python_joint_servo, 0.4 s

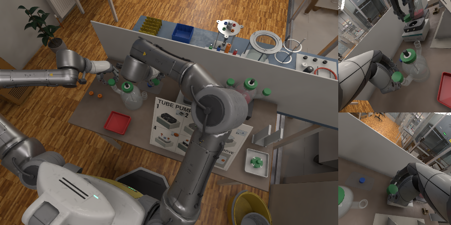R joints 130 36 -106 90 -84 71 -89, 599 28 251, 0 -1 -100, 97 -26 0, 27, tips 15 29 134, 26 72 135, 6 71 135, -11 47 60. L joints 112 91 -108 133 87 -40 32, 558 263 188, -1 0 -100, -81 59 0, 27, tips 15 -28 134, 27 -72 136, 7 -70 135, -11 -47 60. Torso joints 654. Base. Camera 185 -205 931, 38 16 -91, 35 -94 -2
right.servo_j([2.275, 0.633, -1.857, 1.576, -1.469, 1.238, -1.545])
right.gripper.move(0.027)
right.move_thumb(0.015, 0.029, 0.134)
right.move_index(0.026, 0.072, 0.135)
right.move_middle(0.006, 0.071, 0.135)
right.move_ring(-0.011, 0.047, 0.060)
left.servo_j([1.960, 1.580, -1.886, 2.316, 1.521, -0.703, 0.555])
left.gripper.move(0.027)
left.move_thumb(0.015, -0.028, 0.134)
left.move_index(0.027, -0.072, 0.136)
left.move_middle(0.007, -0.070, 0.135)
left.move_ring(-0.011, -0.047, 0.060)
torso.move(0.654)
base.move(0.000, 0.000, 0.000)

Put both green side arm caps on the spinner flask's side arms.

right.servo_j([2.231, 0.562, -1.805, 1.652, -1.552, 1.102, -1.580])
right.gripper.move(0.012)
right.move_thumb(0.016, 0.054, 0.126)
right.move_index(0.024, 0.058, 0.131)
right.move_middle(0.006, 0.060, 0.130)
right.move_ring(-0.011, 0.046, 0.061)
left.servo_j([1.959, 1.579, -1.886, 2.316, 1.518, -0.702, 0.558])
left.gripper.move(0.012)
left.move_thumb(0.018, -0.050, 0.127)
left.move_index(0.024, -0.059, 0.132)
left.move_middle(0.006, -0.061, 0.132)
left.move_ring(-0.011, -0.046, 0.060)
